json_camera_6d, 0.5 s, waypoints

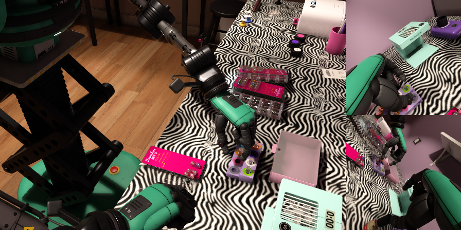R 12 184 548, 57 54 62, 54 -81 22, 40, tips 15 9 125, 15 84 126, 6 43 74, -10 40 66, -22 40 60. L 140 85 716, 7 92 39, -73 -21 64, 17, tips 15 -24 124, 15 -69 125, 7 -44 74, -10 -40 66, -22 -39 59. Camera 614, 0 -75 -66
{"right": {"position": [0.012, 0.184, 0.548], "rotation": [-0.625, -0.210, 0.752, 0.537, -0.815, 0.219], "gripper": 0.040, "thumb": [0.015, 0.009, 0.125], "index": [0.015, 0.084, 0.126], "middle": [0.006, 0.043, 0.074], "ring": [-0.010, 0.040, 0.066], "little": [-0.022, 0.040, 0.060]}, "left": {"position": [0.140, 0.085, 0.716], "rotation": [-0.675, 0.329, -0.660, -0.734, -0.215, 0.644], "gripper": 0.017, "thumb": [0.015, -0.024, 0.124], "index": [0.015, -0.069, 0.125], "middle": [0.007, -0.044, 0.074], "ring": [-0.010, -0.040, 0.066], "little": [-0.022, -0.039, 0.059]}}

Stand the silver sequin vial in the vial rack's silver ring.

{"right": {"position": [0.012, 0.185, 0.548], "rotation": [-0.625, -0.210, 0.752, 0.537, -0.815, 0.219], "gripper": 0.039, "thumb": [0.015, 0.008, 0.124], "index": [0.015, 0.084, 0.126], "middle": [0.006, 0.043, 0.074], "ring": [-0.010, 0.040, 0.066], "little": [-0.021, 0.039, 0.059]}, "left": {"position": [0.098, 0.085, 0.725], "rotation": [-0.928, 0.338, -0.155, -0.293, -0.409, 0.864], "gripper": 0.017, "thumb": [0.015, -0.024, 0.124], "index": [0.015, -0.069, 0.125], "middle": [0.007, -0.044, 0.074], "ring": [-0.010, -0.040, 0.066], "little": [-0.021, -0.039, 0.059]}}
